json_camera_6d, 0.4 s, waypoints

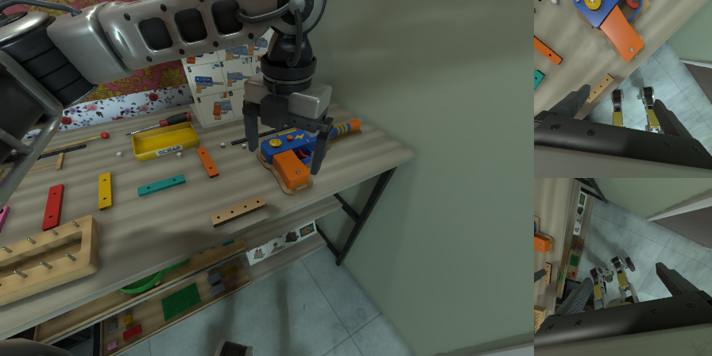R 323 -28 167, 0 71 71, 89 32 -32, 110. L 28 -41 375, 1 70 71, 86 36 -36, 110. Base. Head 12 45. Camera 385, 0 -71 -71
{"right": {"position": [0.323, -0.028, 0.167], "rotation": [0.457, -0.628, 0.630, 0.889, 0.323, -0.323], "gripper": 0.110}, "left": {"position": [0.028, -0.041, 0.375], "rotation": [0.508, -0.614, 0.604, 0.861, 0.358, -0.362], "gripper": 0.110}, "base": [0.000, 0.000, 0.000], "head": [0.211, 0.785]}

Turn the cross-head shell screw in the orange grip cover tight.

{"right": {"position": [0.322, -0.028, 0.167], "rotation": [0.458, -0.628, 0.629, 0.889, 0.323, -0.324], "gripper": 0.110}, "left": {"position": [-0.009, -0.023, 0.316], "rotation": [0.403, -0.649, 0.645, 0.915, 0.286, -0.283], "gripper": 0.110}, "base": [0.000, 0.000, 0.000], "head": [0.211, 0.785]}
